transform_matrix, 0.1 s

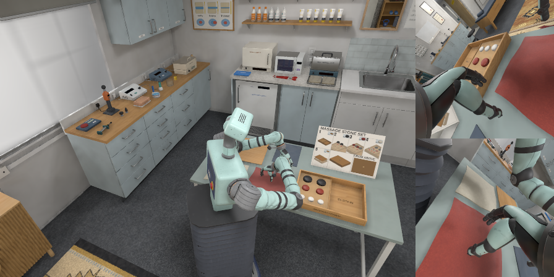R 331 180 107, -1 0 -100, -50 87 0, 64, tips 13 1 105, 18 78 106, 4 77 105. L 500 278 107, 0 -1 -100, -50 87 0, 64, tips 13 -1 105, 18 -78 105, 3 -78 105. Base. Camera -186 -972 1296, 10 82 -57, 98 -17 -6
right matrix: -0.866 -0.500 -0.006 0.331 -0.500 0.866 -0.005 0.180 0.008 -0.001 -1.000 0.107; gripper: 0.064; thumb: 0.013 0.001 0.105; index: 0.018 0.078 0.106; middle: 0.004 0.077 0.105
left matrix: -0.869 -0.495 -0.002 0.500 -0.495 0.869 -0.005 0.278 0.005 -0.003 -1.000 0.107; gripper: 0.064; thumb: 0.013 -0.001 0.105; index: 0.018 -0.078 0.105; middle: 0.003 -0.078 0.105
base: 0.000 0.000 0.000

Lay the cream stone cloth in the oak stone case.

right matrix: -0.866 -0.499 -0.005 0.332 -0.499 0.866 -0.004 0.181 0.006 -0.001 -1.000 0.107; thumb: 0.013 0.000 0.105
left matrix: -0.869 -0.496 -0.002 0.500 -0.496 0.869 -0.004 0.278 0.004 -0.003 -1.000 0.107; gripper: 0.065; thumb: 0.013 0.000 0.105; index: 0.018 -0.078 0.106
base: -0.042 0.012 0.117
